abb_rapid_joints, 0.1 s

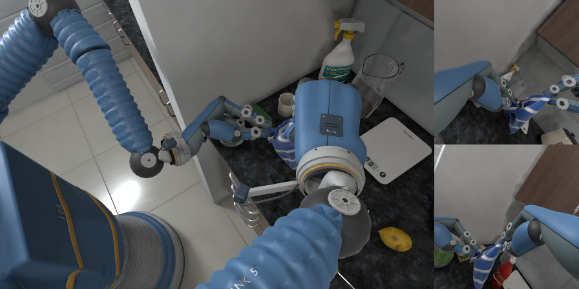R joints 157 26 7 91 -129 34 86, 784 -244 352, 36 35 -86, 61 61 50, 0, tips 25 64 198, 42 80 200, 11 82 200, -18 69 90. L joints 119 1 64 108 36 87 21, 741 -153 233, 76 -59 -28, -61 -79 0, 0, tips 24 -64 198, 42 -79 199, 11 -80 198, -19 -69 89. Torso joints 134. Camera 488 -458 865, 17 46 -87, 85 -52 -10
T_ROB_R: MoveAbsJ [156.7,25.9,7.5,91.1,-128.8,34.2,85.6], vmax, fine, tool0;
T_ROB_R: g_MoveTo 0.0;
T_ROB_R: Set_thumb [25.3,63.6,198.3];
T_ROB_R: Set_index [41.8,80.0,199.8];
T_ROB_R: Set_middle [11.4,81.6,200.0];
T_ROB_R: Set_ring [-18.5,68.5,89.7];
T_ROB_L: MoveAbsJ [118.7,1.3,63.5,108.2,35.7,86.9,21.0], vmax, fine, tool0;
T_ROB_L: g_MoveTo 0.0;
T_ROB_L: Set_thumb [23.6,-63.9,198.5];
T_ROB_L: Set_index [42.0,-78.6,199.4];
T_ROB_L: Set_middle [10.9,-80.5,197.7];
T_ROB_L: Set_ring [-18.9,-69.2,89.5];
Set_torso [134.0];

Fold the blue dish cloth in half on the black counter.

T_ROB_R: Set_thumb [29.9,98.9,184.0];
T_ROB_R: Set_index [37.2,64.0,193.0];
T_ROB_R: Set_middle [9.1,64.6,190.7];
T_ROB_R: Set_ring [-18.5,68.6,89.6];
T_ROB_L: MoveAbsJ [118.6,1.3,63.4,108.2,35.6,87.0,21.1], vmax, fine, tool0;
T_ROB_L: Set_thumb [27.6,-80.4,193.0];
T_ROB_L: Set_index [40.5,-74.6,197.8];
T_ROB_L: Set_middle [10.8,-78.4,196.5];
T_ROB_L: Set_ring [-18.9,-68.7,90.5];
